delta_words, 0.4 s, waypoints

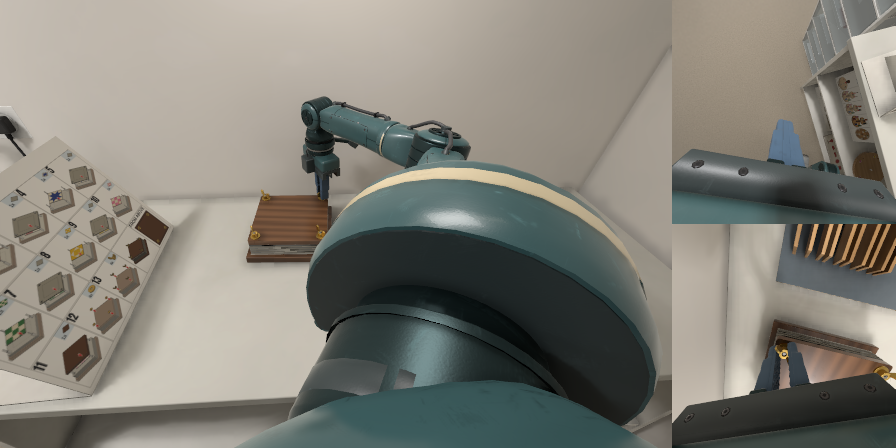R -36 441 653, 1 100 0, 48 0 -88, 12. L -469 318 -138, -33 93 17, 44 0 90, 0. Base. Head -64 40. Camera 521, 0 64 77, 100 0 0

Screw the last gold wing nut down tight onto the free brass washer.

R left 3 cw 5 tipleft 1 open 26 L right 0 B499500500 E503500
